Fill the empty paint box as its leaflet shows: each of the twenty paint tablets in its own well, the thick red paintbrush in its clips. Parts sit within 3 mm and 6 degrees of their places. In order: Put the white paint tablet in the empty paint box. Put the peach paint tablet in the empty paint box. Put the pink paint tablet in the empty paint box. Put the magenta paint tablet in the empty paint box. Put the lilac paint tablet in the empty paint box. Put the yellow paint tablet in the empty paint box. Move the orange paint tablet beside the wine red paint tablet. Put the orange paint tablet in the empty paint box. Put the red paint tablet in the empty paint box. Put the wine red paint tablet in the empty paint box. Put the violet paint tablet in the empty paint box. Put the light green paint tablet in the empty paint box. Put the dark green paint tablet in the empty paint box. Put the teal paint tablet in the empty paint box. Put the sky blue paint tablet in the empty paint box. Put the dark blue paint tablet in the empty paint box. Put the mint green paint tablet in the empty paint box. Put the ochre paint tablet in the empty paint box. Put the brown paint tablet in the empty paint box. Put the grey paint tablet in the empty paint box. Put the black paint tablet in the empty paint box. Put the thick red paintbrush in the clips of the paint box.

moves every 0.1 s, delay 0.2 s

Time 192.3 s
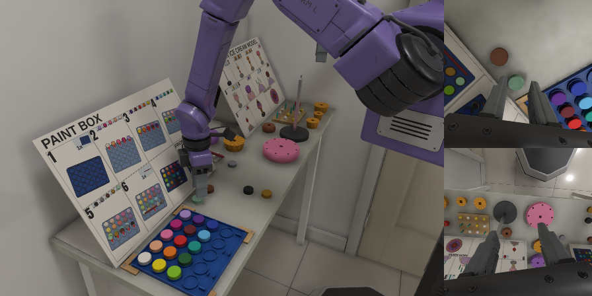C530 R574565495500600500477500403060e653499523 L487631422501600500529499404034e515500404

hold
hold
L500502500
L500504500
L500506500
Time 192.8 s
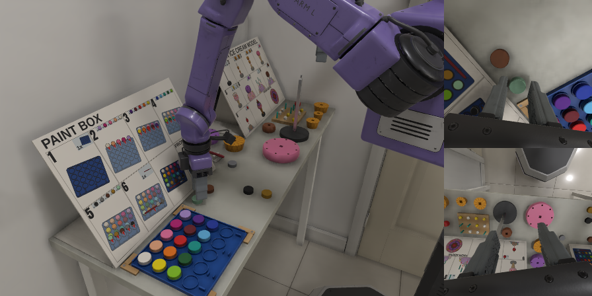C530 R574565495500600500477500403060e653499523 L487633422501600500529500404034e514501404

L500507500
L500508499
L500507499
L500505499
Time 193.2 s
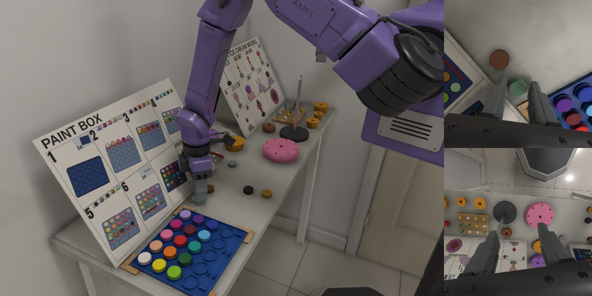C530 R574565495500600500477500403060e653499523 L487635422501600500529500404034e513503405

L500502500
hold
hold
L501500500500500501495
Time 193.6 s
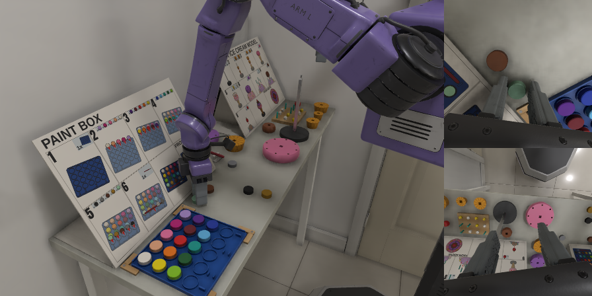C530 R574565495500600500477500403060e653499523 L487637422501600500529500404034e512504405

hold
L500500500500500500495
hold
L500500500500500500495
hold
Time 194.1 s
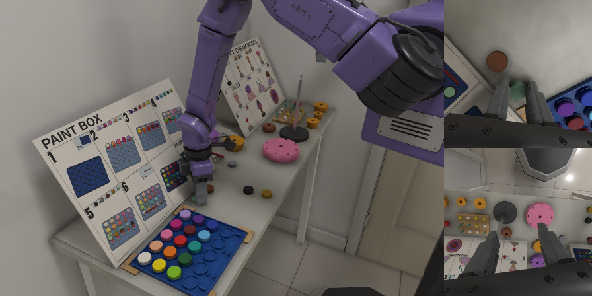C530 R574565495500600500477500403060e653499523 L487637422500600500529500404027e513504406

L500500500500500500495
hold
hold
L500495499
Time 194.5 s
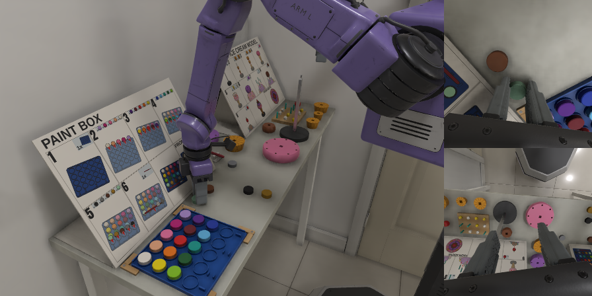C530 R574565495500600500477500403060e653499523 L487637422500600500529500404027e513504406

L499489498
L499481494
L500478488
L501478476
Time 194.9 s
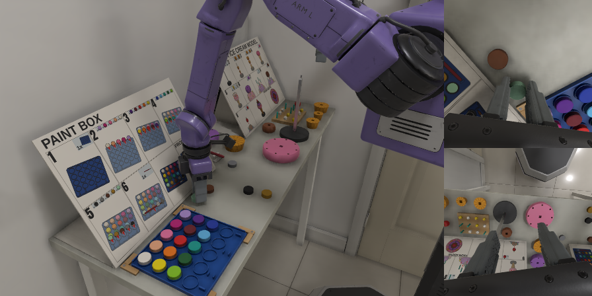C530 R574565495500600500477500403060e653499523 L486635422500600500529500404027e513503405

L502483465
L501489455
L500494449
L499497446
